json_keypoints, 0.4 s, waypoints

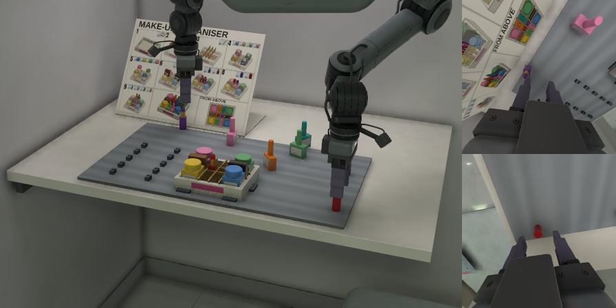R 59 -155 69, 0 0 -100, 89 -45 0, 56. L 547 150 120, 0 0 -100, -100 8 0, 34. Base. Camera -1319 312 767, 90 -14 -40, -14 -99 3
{"right": {"points": [58.3, -154.5, 189.1, 24.9, -137.7, 68.9, 92.4, -172.2, 69.2]}, "left": {"points": [547.5, 150.2, 239.8, 519.9, 152.3, 119.9, 573.9, 148.2, 119.7]}, "base": [0.0, 0.0, 0.000]}

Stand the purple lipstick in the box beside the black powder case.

{"right": {"points": [58.3, -154.7, 188.9, 24.8, -137.9, 68.8, 92.4, -172.4, 69.1]}, "left": {"points": [580.6, 154.7, 222.1, 553.0, 155.8, 102.2, 607.1, 153.4, 102.0]}, "base": [0.1, 0.1, 0.000]}
